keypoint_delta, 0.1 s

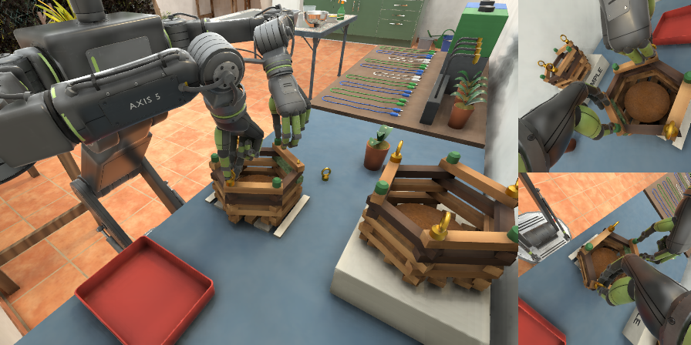R -67 332 424, -12 94 -32, 33 34 88, 0, tips 16 40 123, 23 54 124, 7 55 125, -10 41 58, -21 41 52. L 46 336 554, -1 100 0, -37 -1 93, 34, tips 14 -22 125, 24 -71 125, 6 -71 125, -10 -40 66, -21 -39 59. Base. Camera 482, -2 62 78, 100 3 0

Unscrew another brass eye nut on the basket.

R484501504537499493522499495t501521491i499491497m499489495r499501498l500500499 L498506500502500495499500503t505496500i500500500m500500500l500500500 B500500500
